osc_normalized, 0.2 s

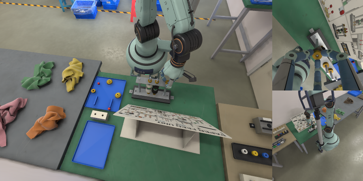R 259 157 935, 0 -4 -100, 47 -88 4, 25, tips 0 -21 145, 16 10 145, -19 11 146. Base. Camera 626 71 1484, -47 -11 -88, -18 98 -3

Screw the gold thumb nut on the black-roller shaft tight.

[0.001, -0.001, 0.019, -0.007, 0.023, 0.696, 0.68, 0.000, 0.000, 0.000, 0.000, 0.000, 0.000, 0.000, 0.000, 0.000, 0.000, 0.000, 0.000]
